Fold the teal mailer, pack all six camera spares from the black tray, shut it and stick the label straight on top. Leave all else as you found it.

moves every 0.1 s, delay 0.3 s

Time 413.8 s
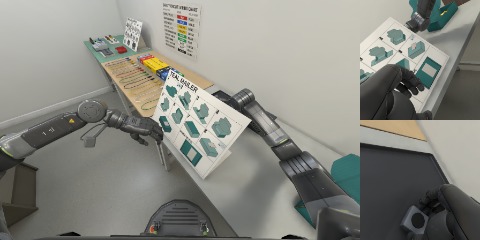C548 R566626376501600501522499598040t516519624i521574626m504573626r487569622l472570609e600598286 L472603313527596499404527500038t515480624i521427625m504427625r488427621l472425609e375572271

R501485498r500498499
R501479497
R501476496
R502475494500499500500
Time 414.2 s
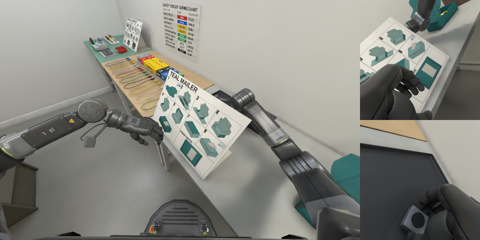C548 R565625375501600501522499598039t516519624i521574625m504573625r487568622l472569609e600597286 L472603313527596499404527500038t515480624i521427625m504427625r488427621l472425609e375572271

R505475492501497501500
R508474486503493502500
R512473480504489503500
R516472473505485504500e533490473
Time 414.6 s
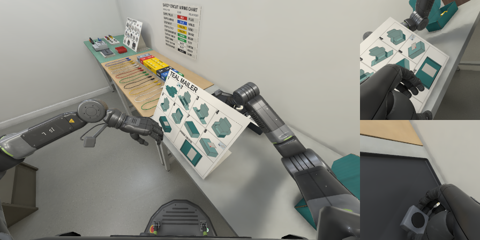C548 R566616374501600501521499598039t516519624i521574625m504573625r487567621l472569609e602594287 L472603313527596499404527500038t515480624i521427625m504427625r488427621l472425609e375572271

R519473469505483505500e537488466
R520475466506482505500t500515498r501500500
R521478464505482505500
R520482463504484504500
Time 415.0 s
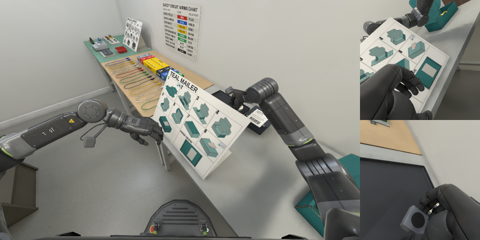C548 R571606366497600507505494600039t516519624i521574625m504573625r487567621l472569609e614591278 L472603313527596499404527500038t515480624i521427625m504427625r488427621l472425609e375572271

R519487464503486503500
R518493465502489501500
R517497465501492500500
R516500464499494499500
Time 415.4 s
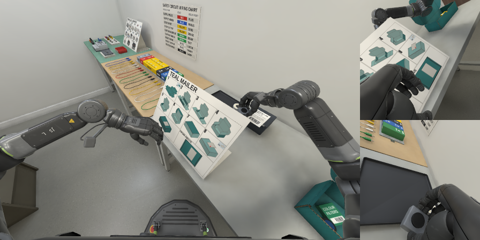C548 R579598353489599512483486598039t515519625i521573625m504573625r488567621l472569609e627585260 L472603313527596499404527500038t515480624i521427625m504427625r488427621l472425609e375572272

R513501464498494498500e514477461
R512502462497494497500e505494465
R512503460497494496500e498513467
R514503458496495495500
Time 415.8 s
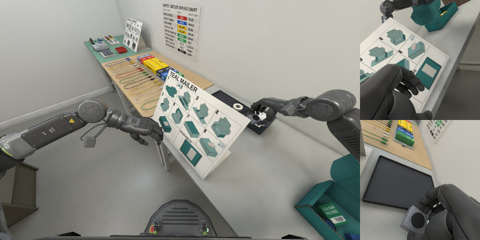C548 R586597339488599512472486595039t515519625i521573625m504573625r488567621l472569609e635574244 L472603313527596499404527500038t515480624i521427625m504427625r488427621l472425609e375572272

R515505457496495495500
R516504457495495495500
R516505456495496495500
R516505456495496495500
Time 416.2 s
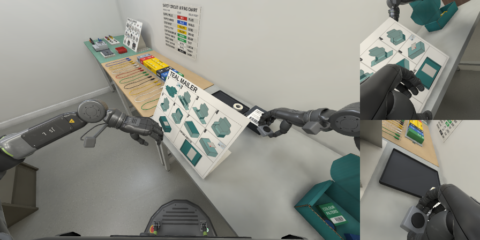C548 R591598323493599507464490593039t515519625i521573625m504573625r488567621l472569609e633582231 L472603313527596499404527500038t515480624i521427625m504427625r488427621l472425609e375572272

R517506455495497495500e483519468
R518506456495497495500e484512466
R519506457495497495500e483511467
R521507459496498496500e481513470
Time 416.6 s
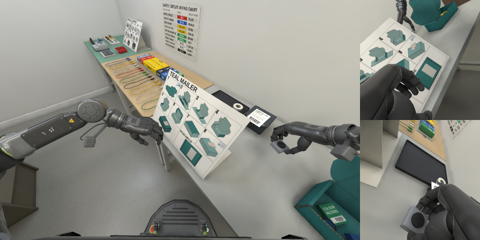C548 R598600305499600502458497591039t515519625i521573625m504573625r488567621l472569609e626592219 L472603313527596499404527500038t515480624i521427625m504427625r488427621l472425609e375571272

R523507461497499497500
R525507463497499498500
R526507465
R530506464500502501500e479504471
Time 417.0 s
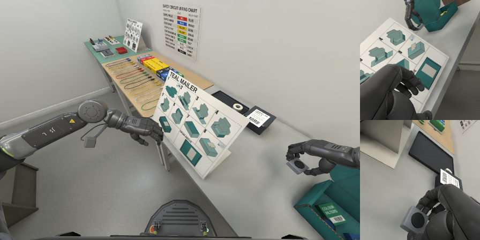C548 R605603291505600498455504589039t515519625i521573625m504573625r488567621l472569609e621596209 L472603313527596499404527500038t515480624i521427625m504427625r488427621l472425609e375572272

R533506463502505503500e478498465
R533505463503507504500e479493465
R531505467503507504500e480497474
R524508474
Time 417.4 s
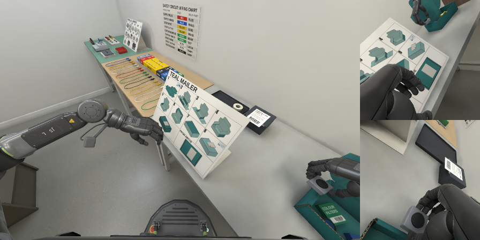C548 R616605276506600497455505589039t515519625i521573625m504573625r488567621l472569609e612599198 L472603313527596499404527500038t515480624i521427625m504427625r488427621l472425609e375572272

R516514481500502501500
R508519488
R504522494
R501522498500500500500
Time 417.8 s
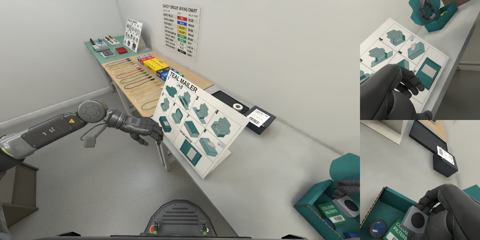C548 R628608263501600502462499593039t515519625i521573625m504573625r488567621l472569609e605599188 L472603314527596499404527500038t515480624i521427625m504427625r488427621l472425609e375572273

R499522500
R499519501
R499515502
R500508501
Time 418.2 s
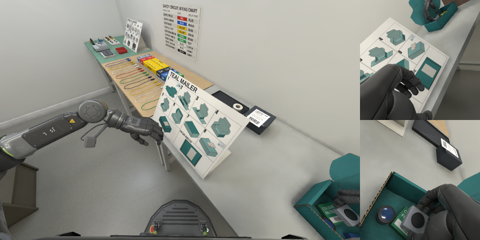C548 R630618259500600501463499593039t515519625i521573625m504573625r488567621l472569609e599602186 L472603314527596499404527500038t515480624i521427625m504427625r488427621l472425609e375572272

R499503501
hold
hold
Rt500508499i500496500m500497500
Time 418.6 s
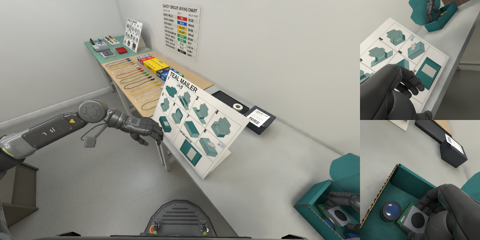C548 R630623259500600501463499593039t515519625i521573625m504573625r488567621l472569609e597603185 L472603314527596499404527500038t515480624i521427625m504427625r488427621l472425609e375572272

R500500501t501500500i500500501m500499500
Rt500499500i500501500m500501500r500501500l500501500
Rt500498500i500501500m500502500r500502500l500502500
Rt500498500i500502500m500502500r500503500l500503500
Rt500498500i500503500m500503500r500504500l500504500
Rt500493500i500508500m500508500r500512500l500513500
Rt500494500r500513500l501511500
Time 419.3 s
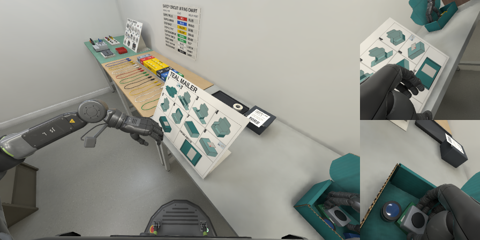C548 R630623259500600501463499593043t515517625i521575626m504575626r488568621l472570609e597603185 L472603314527596499404527500038t515480624i521427625m504427625r488427621l472425609e375572272

Rt500496500l501508500
Rl500504500
hold
hold
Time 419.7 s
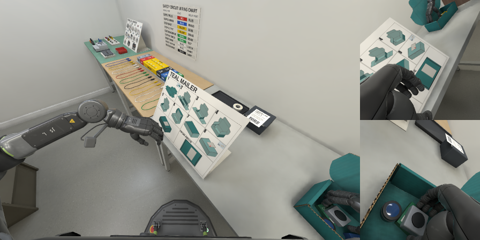C548 R630623260500600501463499593057t515511625i521583626m504582626r488581621l473582610e597603185 L472603314527596499404527500038t515480624i521427625m504427625r488427621l472425609e375572272

hold
Rt500501500
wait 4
R499499502
R499499503
hold
hold
R500500501
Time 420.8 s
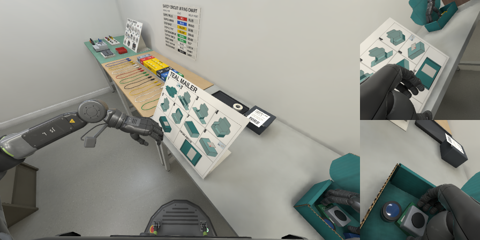C548 R630623260500600501463499593057t515511625i521583626m504583626r488583621l472585610e597603186 L472603314527596499404527500038t515480624i521427625m504427625r488427621l472425609e375572272

hold
R500495501
R499487501
R499479501
R499475501
R499475501
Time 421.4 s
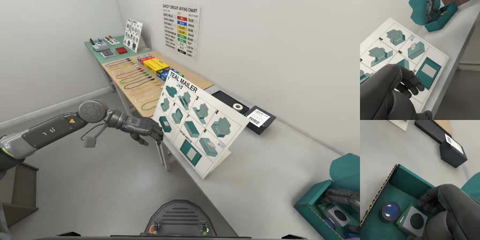C548 R630621260501600501463499593057t515511625i521583626m504583626r488583621l472585610e598603186 L472603314527596499404527500038t515480624i521427625m504427625r488427621l472425609e375572272

R497475502
R495478504500500500500
R491482510501499500500
R485486520503498500500t500498500i500502500m500502500r500502500l500502500
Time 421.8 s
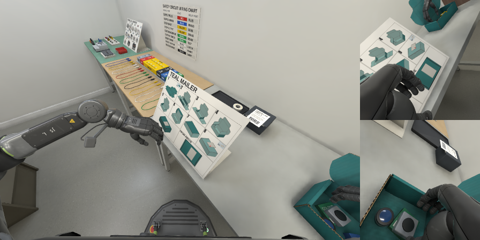C548 R630612260501600502463499593057t515511625i521583626m504583626r488583621l472585610e602600186 L472603314527596499404527500038t515480624i521427625m504427625r488427621l472425609e375572272

R476488533505496500500
R470491541506495500500
R468493545506496500500
R471495544505498501500t500497500i500502500m500502500r500503500l500502499
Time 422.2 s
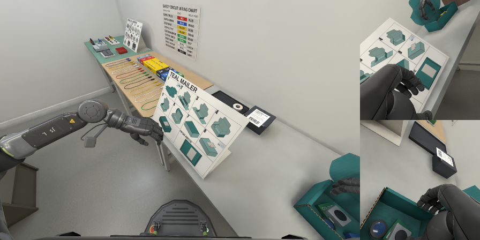C548 R624606267501600505460496592060t515510625i521585626m504584626r488584621l472587610e606599190 L472603314527596499404527500038t515480624i521427625m504427625r488427621l472425609e375572272

R474496544504500501500
R478497543503502502500
R479498543503503502500l500501500
R480498544503504502500t500497500i500503500m500503500r500502500l500503500
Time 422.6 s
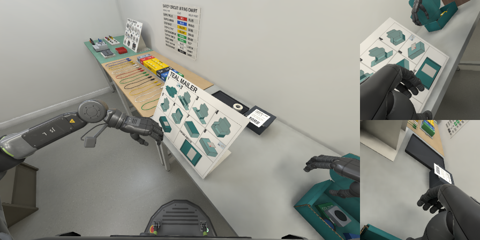C548 R612604284500599511457490590064t515507625i521586626m504586626r488587621l472588609e612600198 L472603313527596499404527500038t515480624i521427625m504427625r488427621l472425609e375572272

R482497545503505501500
R483497546503506501500
R485498545503507502500
R486499546503507502500
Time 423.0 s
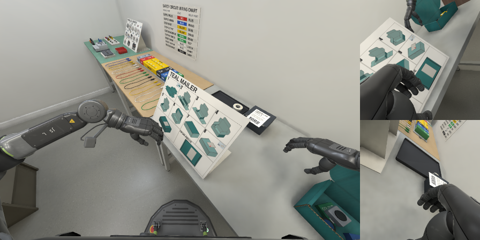C548 R604603302498599515462486591069t515505625i521589626m504589626r488589621l472591609e620597209 L472603313527596499404527500038t515480624i521427625m504427625r488427621l472425609e375572272

R487498547503508502500
R488498548503507501500
R488498548503507501500
R489498546502506501500
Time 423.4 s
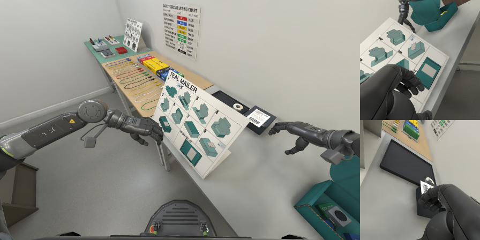C548 R599603317497598517469483594070t515504625i521589626m504589626r488589621l473590609e626593219 L472603313527596499404527500038t515480624i521427625m504427625r488427621l472425609e375572272

R490498543502506501500
R492499541502506501500
R492499543502505501500e490515543
R491499546501504501500
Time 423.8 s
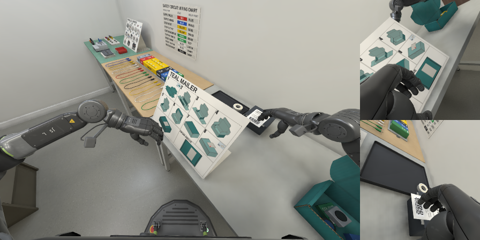C548 R594602335497598519478481596070t515504625i521589626m504589626r488589621l473590609e633581234 L472603313527596499404527500038t515480624i521427625m504427625r488427621l472425609e375572272

R489500549
R489500549498501500500
R488502550493501499500
R489504551489501498500
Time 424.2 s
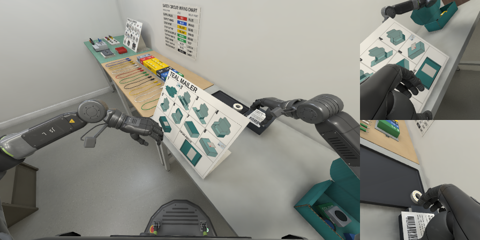C548 R590602355497598521484479597070t515504625i521589626m504589626r488589621l473590609e628585256 L472603313527596499404527500038t515480624i521427625m504427625r488427621l472425609e375572272

R491506551487501497500
R494509548489500497500
R500515545493500498500
R505522540
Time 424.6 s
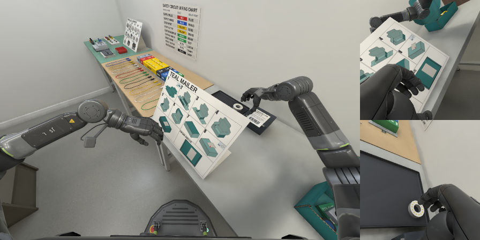C548 R586604374499600507485493599070t515504625i521589626m504589626r488589621l473590609e615587280 L472603313527596499404527500038t515480624i521427625m504427625r488427621l472425609e375572272

R510527534
R511528527
R508519515
hold
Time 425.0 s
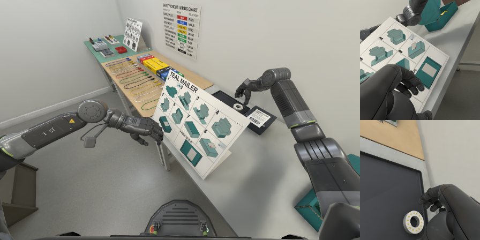C548 R587610389501600500485500599070t515504625i521589626m504589626r488589621l473590609e605584291 L472603313527596499404527500038t515480624i521427625m504427625r488427621l472425609e375572271

hold
hold
R500500499
hold
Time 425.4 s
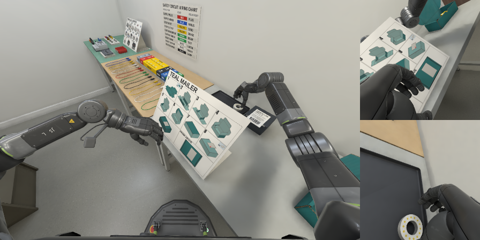C548 R589616394501600501485499599070t515504625i521589626m504589626r488589621l473590609e600583295 L472603313527596499404527500038t515480624i521427625m504427625r488427621l472425609e375572271

R500501500500498501500t500502500i500499500m500498500r500499500l500499500
R503505499499492503500t500501500i500501500m500499500l500499500
R505509499499487505500t500506500i500498500m500498500l500501500
R505513499499486505500t500499500i500502500m500500499
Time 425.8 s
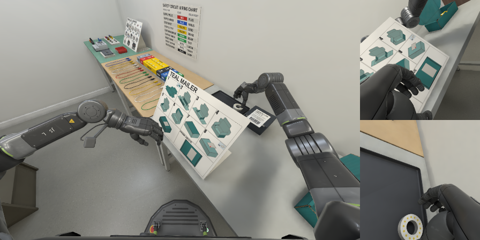C548 R589617395501600501485499599070t515504625i521589626m504589626r488589621l473590609e600584295 L472603313527596499404527500038t515480624i521427625m504427625r488427621l472425609e375572271

R504514499500489504500t500504500i500499500m500498500
R502514499t500499500m499500500
R502513499t500502500i500501500m500499500
R501511499t500508500i500497500m500498500
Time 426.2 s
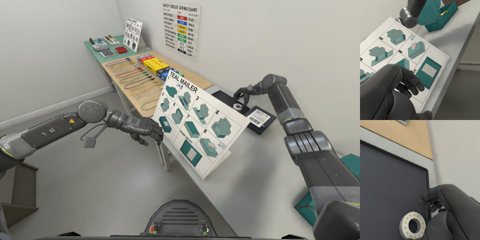C548 R591622394495600499468499595067t515507625i521590626m504587625r488589621l473589609e598582297 L472603313527596499404527500038t515480624i521427625m504427625r488427621l472425609e375572271

R501507499t500498500i500498500m500501500
R500503499m500501500
hold
hold
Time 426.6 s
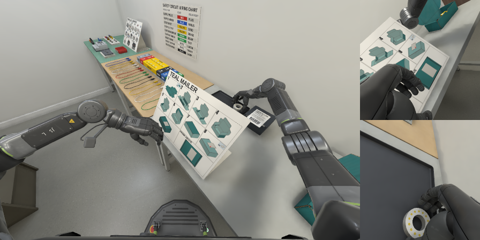C548 R591627394494600499466499594060t515512625i521587626m504586625r488588621l473589609e597583297 L472603313527596499404527500038t515480624i521427625m504427625r488427621l472425609e375572271

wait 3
R500499498
R500498497
hold
hold
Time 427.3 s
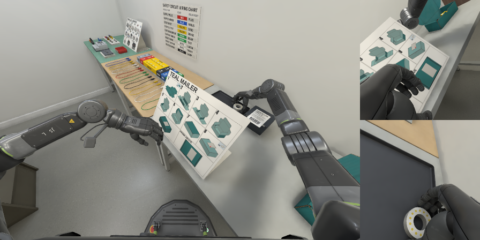C548 R591627394494600499467499594066t515506625i521587626m504587625r488588621l473589609e597584297 L472603313527596499404527500038t515480624i521427625m504427625r488427621l472425609e375572271

R500499499
hold
Rt500501500m500497500r500497500l500499500
Rt500503500i500498500m500495500r500494500l500497500
Rm500495500
Rt500503500i500498500m500495500r500495500l499500499
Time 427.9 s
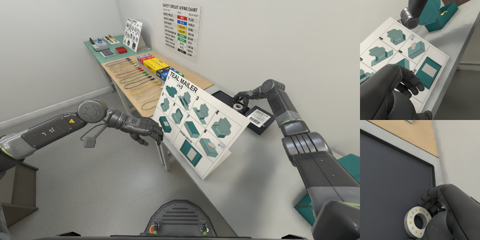C548 R591627394494600499467499594066t515506625i521587626m504587625r488588621l473589609e598584297 L472603313527596499404527500038t515480624i521427625m504427625r488427621l472425609e375572271

Rt500503500i500497500m500495500r500495500l499502498
Rt500503500m500495500r500495500l499503498
Rt500503500i500497500m500495500r500495500l499507498
Rt500499500i500497500m500499500r500495500
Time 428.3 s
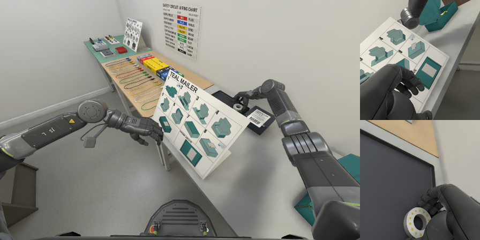C548 R591627394494600499467499594060t515509625i521585626m504582625r488582621l474583611e598584297 L472603313527596499404527500038t515480624i521427625m504427625r488427621l472425609e375572271

Ri500496500r500496500
Ri500496500m500501500r500496500
Ri500495500r500496500
Ri500494500r500496500
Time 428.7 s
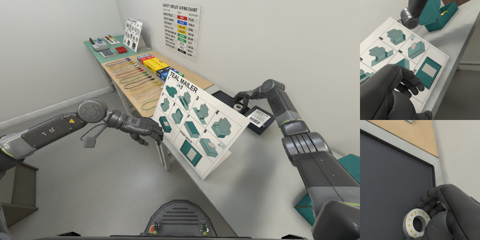C548 R591627394494600499467499594055t515510625i521581626m504578626r488575621l472590609e598584297 L472603313527596499404527500038t515480624i521427625m504427625r488427621l472425609e375572271

Ri500493500r500496500
Ri500493500r500501500
R500496499t500503499i500497499m500499499r500501500l500499500
R499491499t501510499i500496498m500497499r500499500
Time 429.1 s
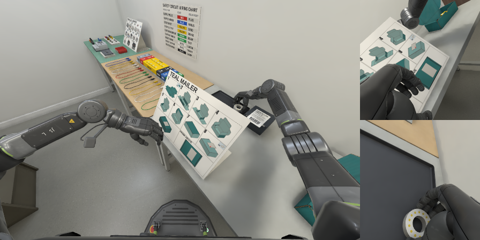C548 R591627394494600499467499594053t515509625i521575626m504579626r488571621l472591609e598584297 L472603313527596499404527500038t515480624i521427625m504427625r488427621l472425609e375572271

R498483500t501516499i500494498m500496499r500499500l500499500
R497477499t501516499i500492498r500499500l500498501
R494470495i499490499m500495500r500498500
R491463488t501515499
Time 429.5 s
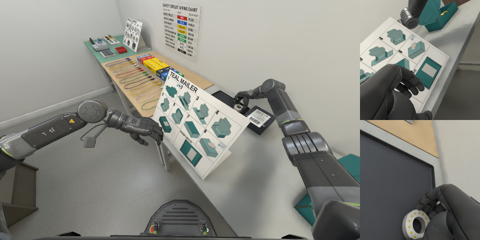C548 R591625394494600499467499594050t515510624i521573625m504577625r488571621l472589609e598583297 L472603313527596499404527500038t515480624i521427625m504427625r488427621l472425609e375572271

R488460480i499489498m500495499l500501500
R487464472l500502499
R488471465501502502500
R492479457504505504500e530513464
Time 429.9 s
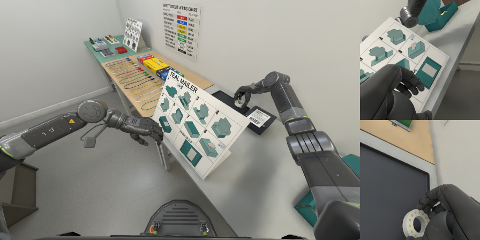C548 R589615392494600500467498594049t515511624i521573626m504576625r488570622l472588610e600582296 L472603313527596499404527500038t515480624i521427625m504427625r488427621l472425609e375572271

R497486450507508506500e536516450
R502490445510509508500
R505493442510509508500
R508495442508508506500
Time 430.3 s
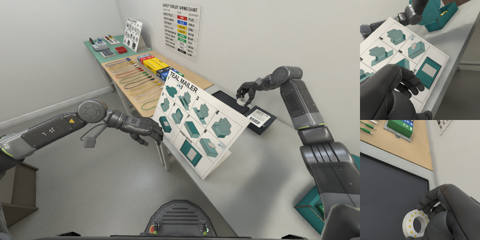C548 R584603377492600504471494595049t515510625i521572626m504576625r488570622l473586610e614587281 L472603313527596499404527500038t515480624i521427625m504427625r488427621l472425609e375572271

R509496445505505503500
R510498449502501500500
R511500452500499498500e520478449
R511501454498497497500e510489454
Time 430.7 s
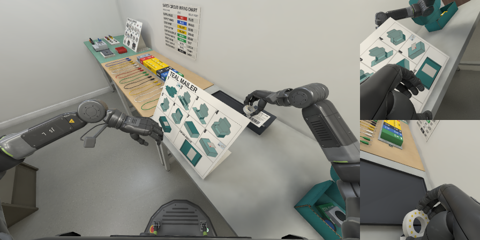C548 R586600359485597517482480596049t515510625i521572626m504576625r488570622l473586610e624589262 L472603313527596499404527500038t515480624i521427625m504427625r488427621l472425609e375572272

R513502453497496496500e501504457
R515503453497496495500
R517505452496496495500
R518504452496495494500t500516498i500491498r500498499
